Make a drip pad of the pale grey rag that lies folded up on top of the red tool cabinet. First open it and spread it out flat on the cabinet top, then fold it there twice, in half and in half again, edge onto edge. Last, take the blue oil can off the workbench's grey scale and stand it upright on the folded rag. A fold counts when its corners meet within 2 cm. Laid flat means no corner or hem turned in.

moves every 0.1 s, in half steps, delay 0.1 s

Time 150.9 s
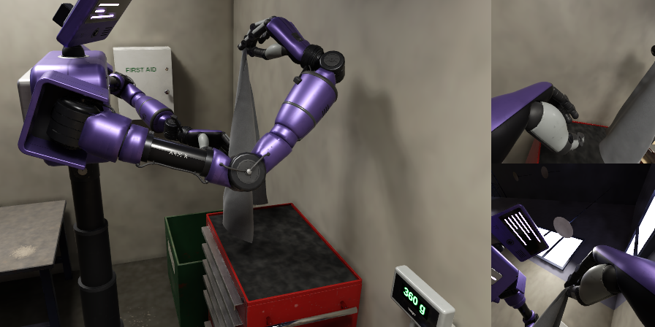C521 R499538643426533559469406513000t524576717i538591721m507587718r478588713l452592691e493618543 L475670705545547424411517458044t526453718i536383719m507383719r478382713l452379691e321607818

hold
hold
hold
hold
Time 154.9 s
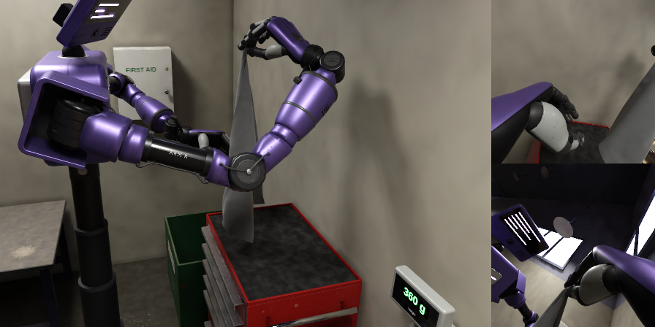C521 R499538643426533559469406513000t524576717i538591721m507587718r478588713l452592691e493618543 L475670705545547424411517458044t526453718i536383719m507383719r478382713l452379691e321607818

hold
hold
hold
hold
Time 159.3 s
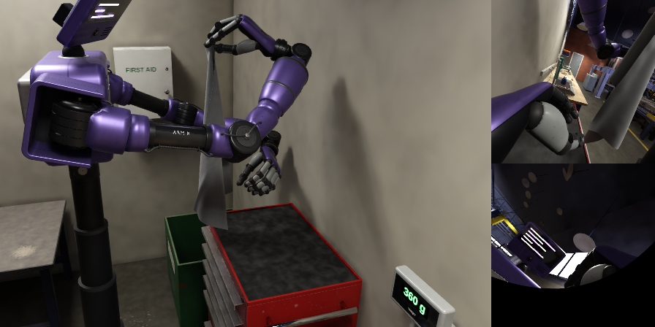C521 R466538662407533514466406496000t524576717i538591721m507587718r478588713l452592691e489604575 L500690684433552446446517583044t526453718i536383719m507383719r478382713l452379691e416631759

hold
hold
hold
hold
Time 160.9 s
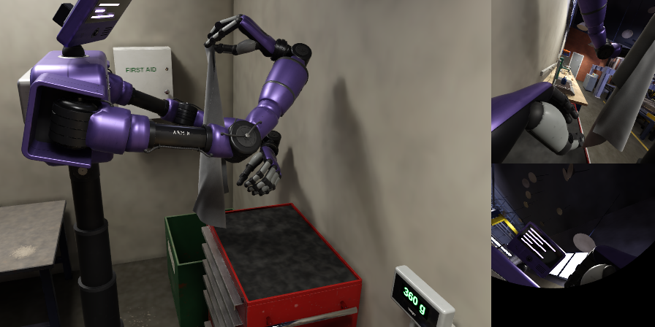C521 R466538662407533514466406496000t524576717i538591721m507587718r478588713l452592691e489604575 L500690684433552446446517583044t526453718i536383719m507383719r478382713l452379691e416631759

hold
hold
hold
hold
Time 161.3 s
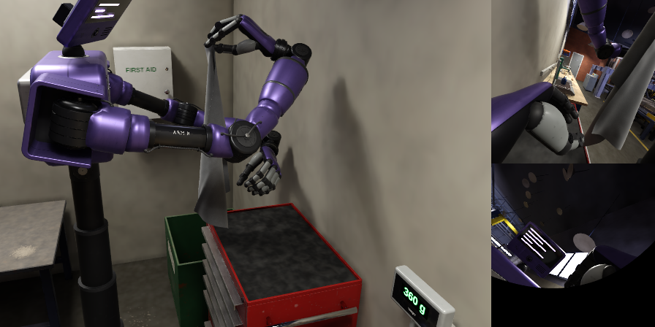C521 R466538662407533514466406496000t524576717i538591721m507587718r478588713l452592691e489604575 L500690684433552446446517583044t526453718i536383719m507383719r478382713l452379691e416631759

hold
hold
hold
hold
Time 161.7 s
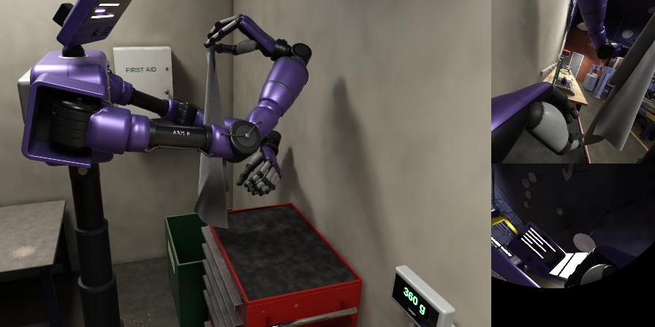C521 R466538662407533514466406496000t524576717i538591721m507587718r478588713l452592691e489604575 L500690684433552446446517583044t526453718i536383719m507383719r478382713l452379691e416631759

hold
hold
hold
hold
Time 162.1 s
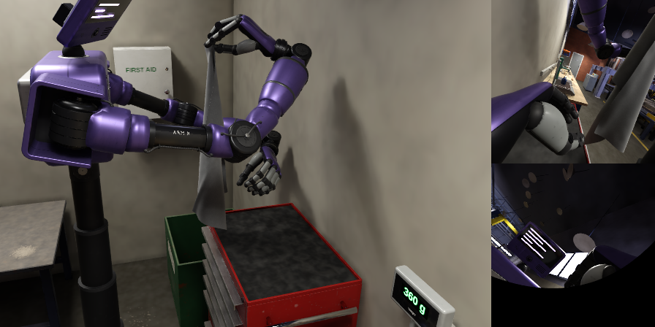C521 R466538662407533514466406496000t524576717i538591721m507587718r478588713l452592691e489604575 L500690684433552446446517583044t526453718i536383719m507383719r478382713l452379691e416631759

hold
hold
hold
hold
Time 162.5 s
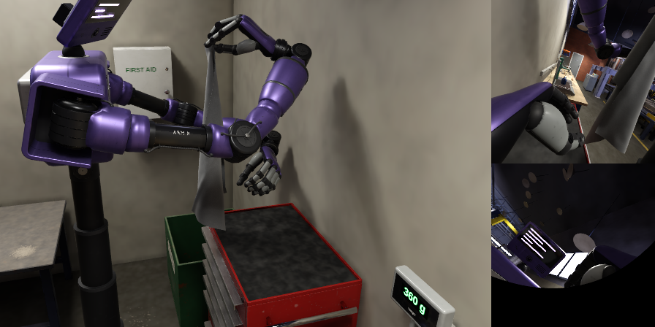C521 R466538662407533514466406496000t524576717i538591721m507587718r478588713l452592691e489604575 L500690684433552446446517583044t526453718i536383719m507383719r478382713l452379691e416631759

hold
hold
hold
hold
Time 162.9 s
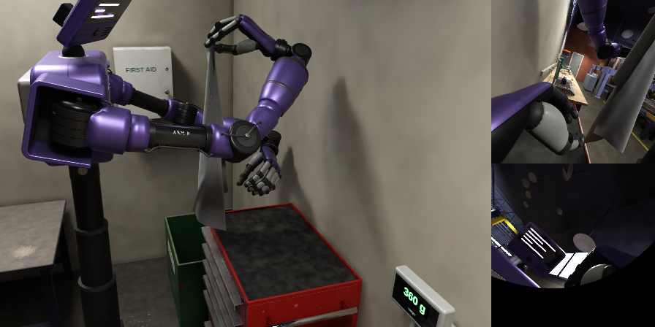C521 R466538662407533514466406496000t524576717i538591721m507587718r478588713l452592691e489604575 L500690684433552446446517583044t526453718i536383719m507383719r478382713l452379691e416631759

hold
hold
hold
hold
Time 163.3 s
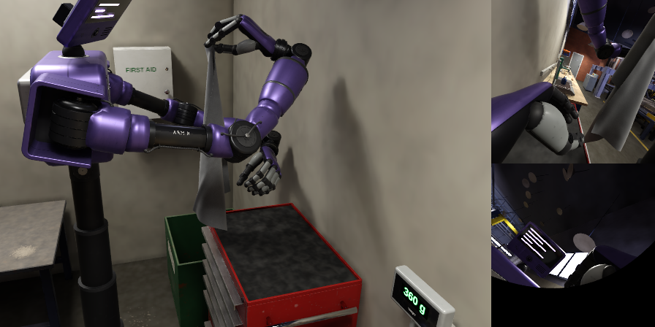C521 R466538662407533514466406496000t524576717i538591721m507587718r478588713l452592691e489604575 L500690684433552446446517583044t526453718i536383719m507383719r478382713l452379691e416631759

hold
hold
hold
hold
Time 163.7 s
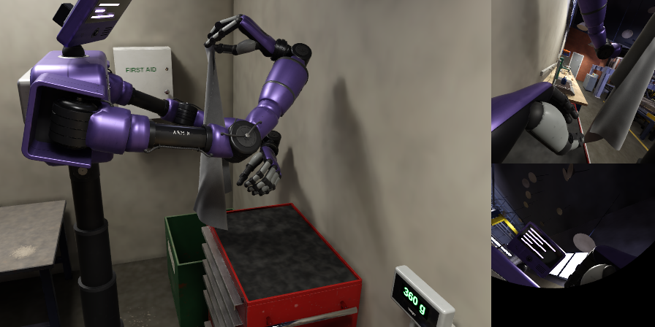C521 R466538662407533514466406496000t524576717i538591721m507587718r478588713l452592691e489604575 L500690684433552446446517583044t526453718i536383719m507383719r478382713l452379691e416631759

hold
hold
hold
hold
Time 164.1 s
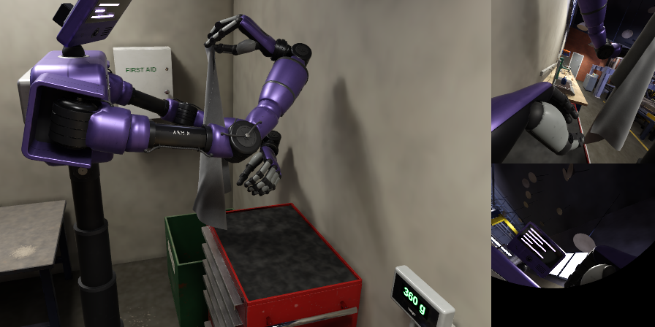C521 R466538662407533514466406496000t524576717i538591721m507587718r478588713l452592691e489604575 L500690684433552446446517583044t526453718i536383719m507383719r478382713l452379691e416631759

hold
hold
hold
hold
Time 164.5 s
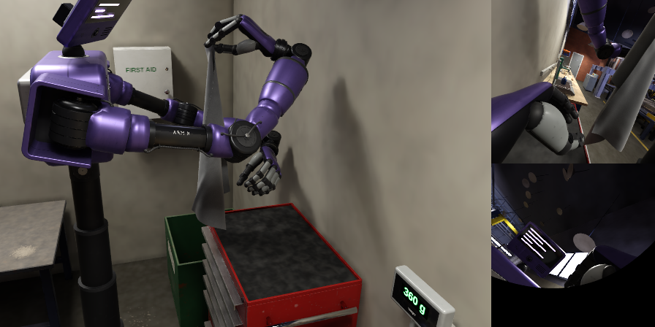C521 R466538662407533514466406496000t524576717i538591721m507587718r478588713l452592691e489604575 L500690684433552446446517583044t526453718i536383719m507383719r478382713l452379691e416631759

hold
hold
hold
hold
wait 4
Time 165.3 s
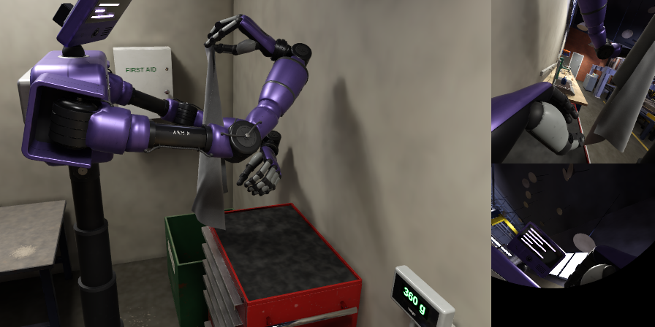C521 R466538662407533514466406496000t524576717i538591721m507587718r478588713l452592691e489604575 L500690684433552446446517583044t526453718i536383719m507383719r478382713l452379691e416631759

hold
hold
hold
hold
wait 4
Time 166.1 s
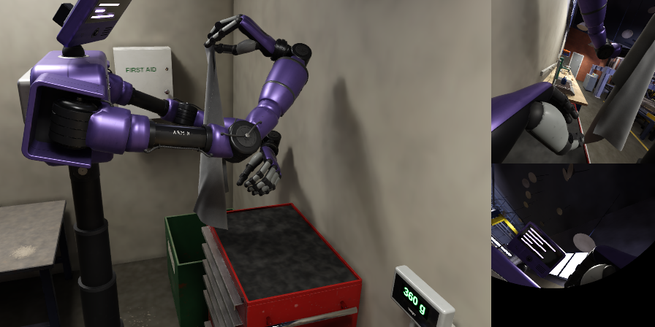C521 R466538662407533514466406496000t524576717i538591721m507587718r478588713l452592691e489604575 L500690684433552446446517583044t526453718i536383719m507383719r478382713l452379691e416631759

L474498491501502498500t500498500i500501500m500501500r500501500l500501500e522494474
L453500481501504498500t501496500i501500500r500502500l500502500e505500494
L444498479500506500500t501493499i500502500
L446498481t500499500i500499500r500503500l500503500
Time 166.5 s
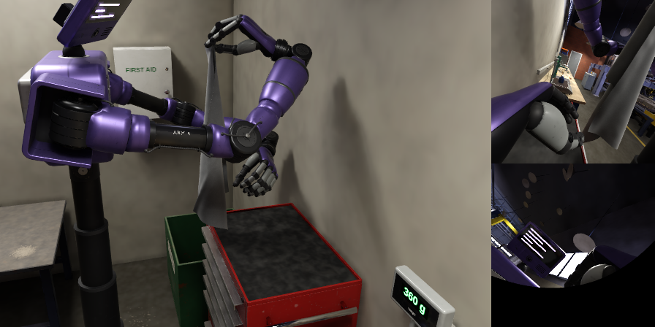C521 R466538662407533514466406496000t524576717i538591721m507587718r478588713l452592691e489604575 L494691682432553449449516584041t526451718i537384719m507384719r478383713l452380691e413631764

L456500481497502500500t500496499i500502500m500501500
L463502485t500501500i500502500m500503500
L470500486499500502500t500497500m500501500
L470500486t501490498i500505499m500502499
